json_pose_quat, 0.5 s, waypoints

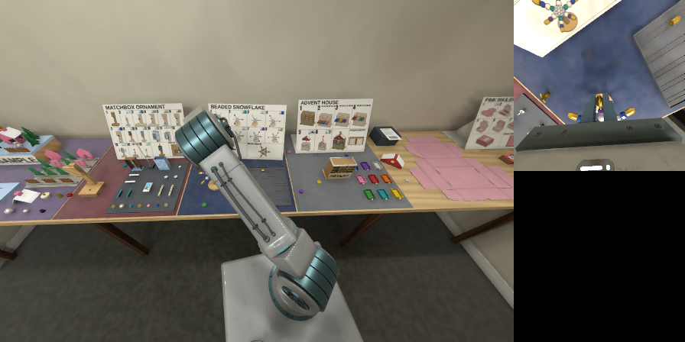R 620 191 103, -1 0 -100, -64 -77 0, 12. Base. Camera 0 134 712, 65 -14 -75, -21 -98 0
{"arm": {"position": [0.620, 0.191, 0.103], "rotation": [0.001, 0.939, -0.343, -0.003], "gripper": 0.012}, "base": [0.000, 0.000, 0.000]}

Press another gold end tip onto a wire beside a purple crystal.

{"arm": {"position": [0.609, 0.199, 0.103], "rotation": [0.001, 0.939, -0.343, -0.002], "gripper": 0.009}}
